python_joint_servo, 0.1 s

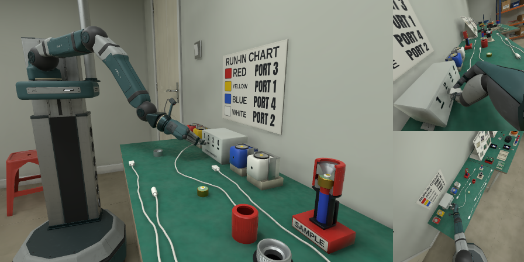R joints -48 75 71 -28 71, 546 602 858, -2 84 -55, 100 -1 -5, 3, tips 12 33 123, 17 57 125, 6 45 63. Torso joints 707. Base. Camera 1272 363 1060, -94 28 -21, 29 96 -1
arm.servo_j([-0.844, 1.315, 1.240, -0.497, 1.239])
arm.gripper.move(0.003)
arm.move_thumb(0.012, 0.033, 0.123)
arm.move_index(0.017, 0.057, 0.125)
arm.move_middle(0.006, 0.045, 0.063)
torso.move(0.707)
base.move(0.000, 0.000, 0.000)

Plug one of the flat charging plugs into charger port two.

arm.servo_j([-0.834, 1.298, 1.278, -0.518, 1.236])
arm.gripper.move(0.000)
arm.move_thumb(0.022, 0.065, 0.109)
arm.move_index(0.022, 0.026, 0.108)
arm.move_middle(0.007, 0.045, 0.062)
base.move(0.000, 0.000, 0.001)
